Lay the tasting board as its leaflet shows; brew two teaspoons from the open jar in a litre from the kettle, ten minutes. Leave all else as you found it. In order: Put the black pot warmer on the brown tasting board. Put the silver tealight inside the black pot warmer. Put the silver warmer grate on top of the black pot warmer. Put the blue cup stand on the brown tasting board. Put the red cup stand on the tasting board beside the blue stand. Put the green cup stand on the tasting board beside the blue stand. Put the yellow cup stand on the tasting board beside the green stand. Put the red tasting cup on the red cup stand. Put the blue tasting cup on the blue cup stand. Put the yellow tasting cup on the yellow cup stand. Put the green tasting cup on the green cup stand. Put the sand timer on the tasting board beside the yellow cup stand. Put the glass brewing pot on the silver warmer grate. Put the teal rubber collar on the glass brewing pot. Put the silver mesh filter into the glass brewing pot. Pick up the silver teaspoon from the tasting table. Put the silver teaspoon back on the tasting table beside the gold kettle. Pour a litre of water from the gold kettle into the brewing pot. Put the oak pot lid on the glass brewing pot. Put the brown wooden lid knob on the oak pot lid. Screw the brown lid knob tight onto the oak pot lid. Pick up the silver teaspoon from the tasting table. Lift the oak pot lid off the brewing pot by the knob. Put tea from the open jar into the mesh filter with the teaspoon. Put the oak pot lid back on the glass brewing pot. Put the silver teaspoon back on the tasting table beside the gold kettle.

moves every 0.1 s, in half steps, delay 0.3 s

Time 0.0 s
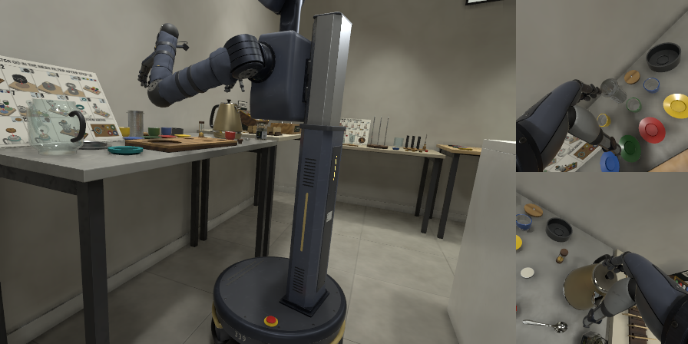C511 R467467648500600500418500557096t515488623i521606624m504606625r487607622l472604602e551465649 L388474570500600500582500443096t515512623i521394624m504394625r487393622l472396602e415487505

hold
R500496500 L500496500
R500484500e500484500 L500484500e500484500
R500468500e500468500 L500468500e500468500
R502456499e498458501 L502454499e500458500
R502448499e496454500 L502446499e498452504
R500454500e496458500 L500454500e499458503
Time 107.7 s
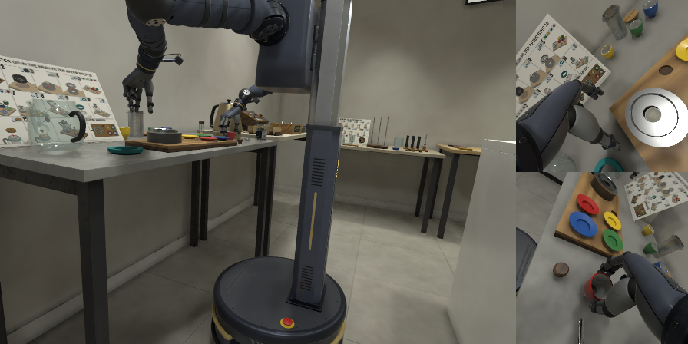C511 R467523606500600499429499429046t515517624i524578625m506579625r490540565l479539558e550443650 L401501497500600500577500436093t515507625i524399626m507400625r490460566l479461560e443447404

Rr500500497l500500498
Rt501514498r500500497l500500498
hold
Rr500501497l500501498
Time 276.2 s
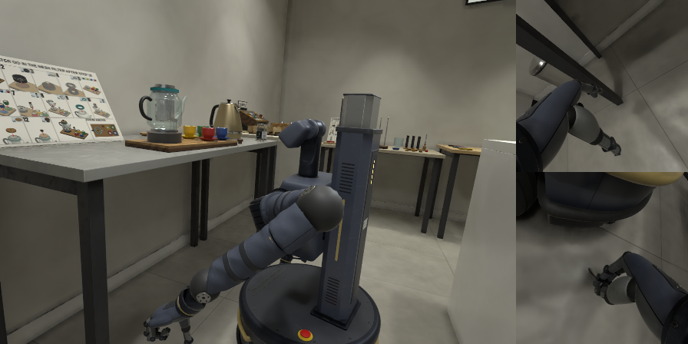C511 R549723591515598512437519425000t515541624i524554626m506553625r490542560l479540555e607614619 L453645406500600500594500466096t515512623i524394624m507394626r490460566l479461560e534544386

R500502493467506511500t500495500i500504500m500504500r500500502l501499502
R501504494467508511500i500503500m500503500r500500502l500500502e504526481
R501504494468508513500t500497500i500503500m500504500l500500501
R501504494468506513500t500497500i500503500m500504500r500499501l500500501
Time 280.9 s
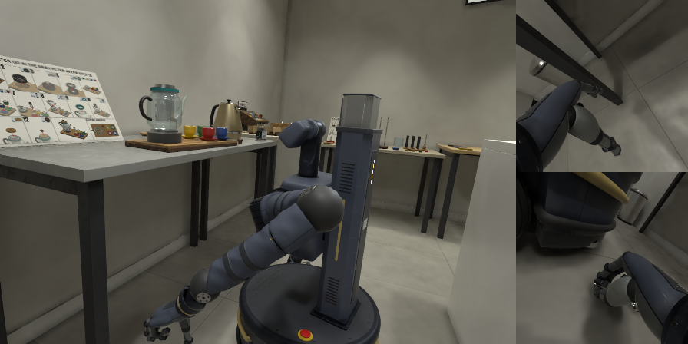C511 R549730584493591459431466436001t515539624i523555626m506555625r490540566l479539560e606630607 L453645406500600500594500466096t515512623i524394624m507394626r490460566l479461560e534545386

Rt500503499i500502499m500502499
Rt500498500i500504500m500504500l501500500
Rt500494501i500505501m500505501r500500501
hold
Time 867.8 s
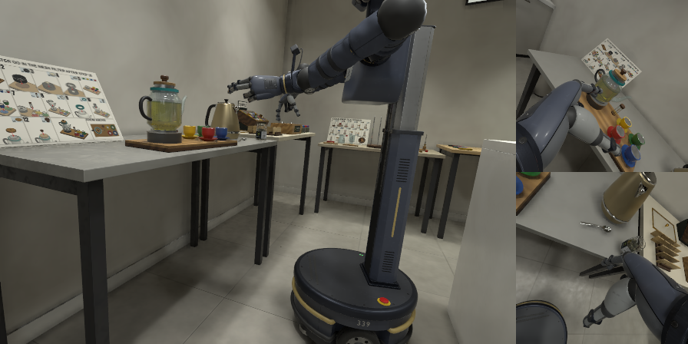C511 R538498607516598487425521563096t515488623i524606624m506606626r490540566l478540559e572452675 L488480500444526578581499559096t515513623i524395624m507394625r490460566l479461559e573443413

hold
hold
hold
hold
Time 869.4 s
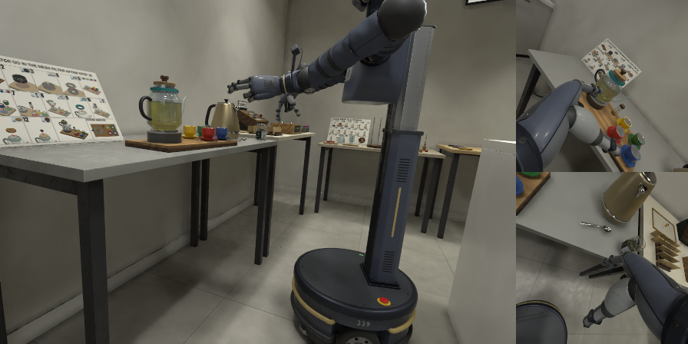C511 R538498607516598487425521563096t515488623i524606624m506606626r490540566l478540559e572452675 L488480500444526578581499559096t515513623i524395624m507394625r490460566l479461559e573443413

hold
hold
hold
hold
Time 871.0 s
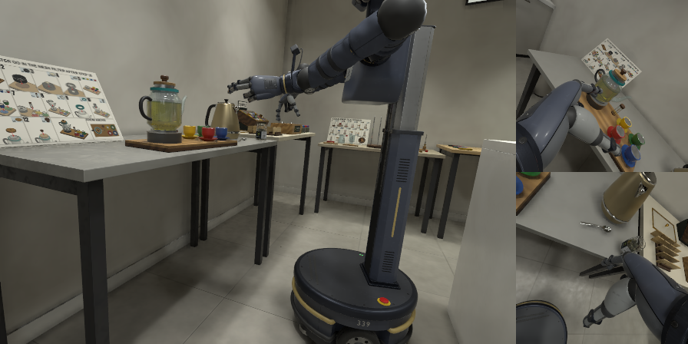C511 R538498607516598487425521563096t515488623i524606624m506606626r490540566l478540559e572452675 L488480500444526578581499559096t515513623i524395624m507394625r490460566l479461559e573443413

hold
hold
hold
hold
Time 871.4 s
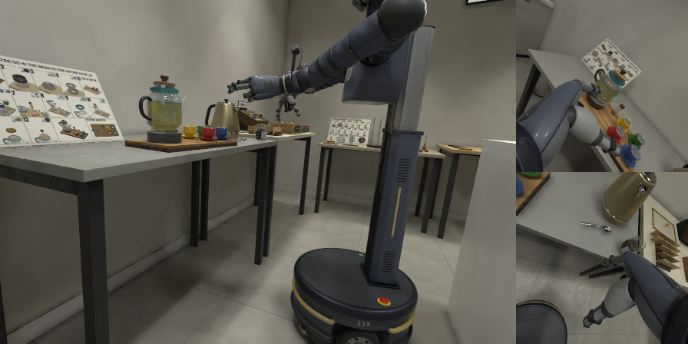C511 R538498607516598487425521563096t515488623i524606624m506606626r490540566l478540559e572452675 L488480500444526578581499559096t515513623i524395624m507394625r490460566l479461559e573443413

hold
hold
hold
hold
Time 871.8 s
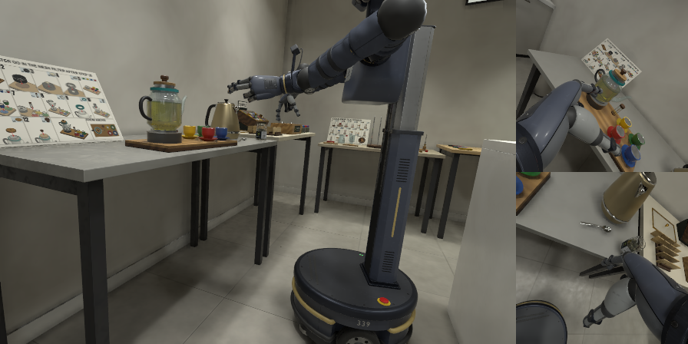C511 R538498607516598487425521563096t515488623i524606624m506606626r490540566l478540559e572452675 L488480500444526578581499559096t515513623i524395624m507394625r490460566l479461559e573443413

hold
hold
hold
hold
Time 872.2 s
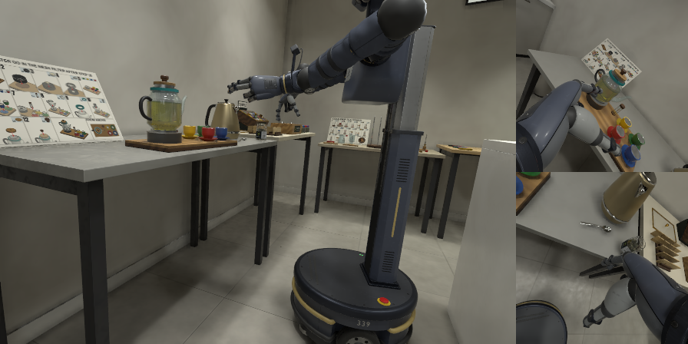C511 R538498607516598487425521563096t515488623i524606624m506606626r490540566l478540559e572452675 L488480500444526578581499559096t515513623i524395624m507394625r490460566l479461559e573443413

hold
hold
hold
hold
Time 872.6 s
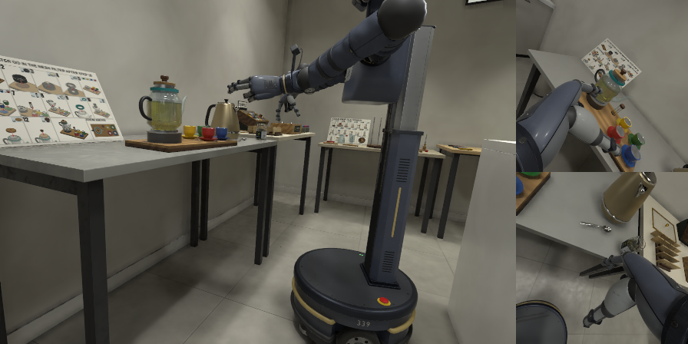C511 R538498607516598487425521563096t515488623i524606624m506606626r490540566l478540559e572452675 L488480500444526578581499559096t515513623i524395624m507394625r490460566l479461559e573443413

hold
hold
hold
hold
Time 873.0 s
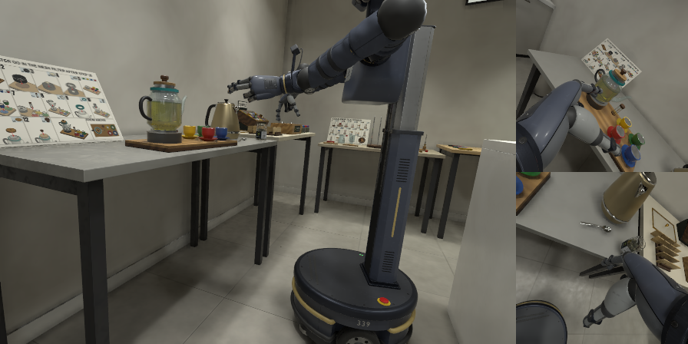C511 R538498607516598487425521563096t515488623i524606624m506606626r490540566l478540559e572452675 L488480500444526578581499559096t515513623i524395624m507394625r490460566l479461559e573443413

hold
hold
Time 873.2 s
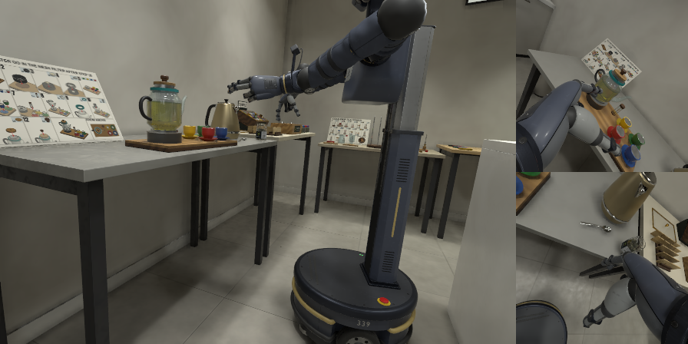C511 R538498607516598487425521563096t515488623i524606624m506606626r490540566l478540559e572452675 L488480500444526578581499559096t515513623i524395624m507394625r490460566l479461559e573443413

hold
hold
hold
hold
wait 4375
done
